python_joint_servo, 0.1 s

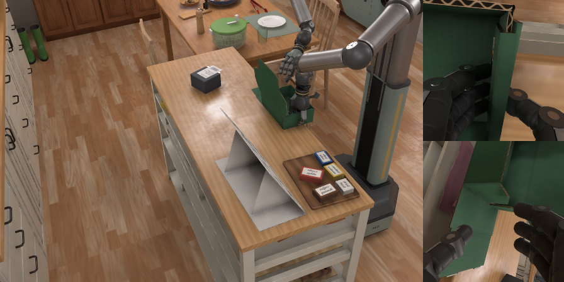R joints 42 67 -127 121 49 -10 40, 360 -176 83, 69 55 -47, 36 30 88, 46, tips 0 -33 145, 23 31 147, 0 31 147, -23 31 147. L joints 74 27 -110 98 -62 -22 69, 455 115 24, 7 0 -100, 0 100 0, 3, tips 0 12 144, 23 -9 146, 0 -9 146, -23 -10 146. Torso joints 923. Base. Camera 1318 1542 1259, -23 -74 -63, -93 35 -7
right.servo_j([0.734, 1.165, -2.212, 2.115, 0.847, -0.183, 0.705])
right.gripper.move(0.046)
right.move_thumb(0.000, -0.033, 0.145)
right.move_index(0.023, 0.031, 0.147)
right.move_middle(0.000, 0.031, 0.147)
right.move_ring(-0.023, 0.031, 0.147)
left.servo_j([1.287, 0.468, -1.927, 1.707, -1.088, -0.380, 1.203])
left.gripper.move(0.003)
left.move_thumb(0.000, 0.012, 0.144)
left.move_index(0.023, -0.009, 0.146)
left.move_middle(0.000, -0.009, 0.146)
left.move_ring(-0.023, -0.010, 0.146)
torso.move(0.923)
base.move(0.000, 0.000, 0.000)

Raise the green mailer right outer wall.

right.servo_j([0.586, 1.035, -2.177, 1.911, 1.009, -0.122, 0.760])
right.move_index(0.023, 0.030, 0.146)
right.move_ring(-0.023, 0.030, 0.146)
left.servo_j([1.286, 0.466, -1.928, 1.704, -1.089, -0.381, 1.203])
left.gripper.move(0.000)
left.move_thumb(0.000, -0.014, 0.129)
left.move_index(0.023, 0.005, 0.140)
left.move_middle(0.000, 0.006, 0.140)
left.move_ring(-0.023, 0.004, 0.140)
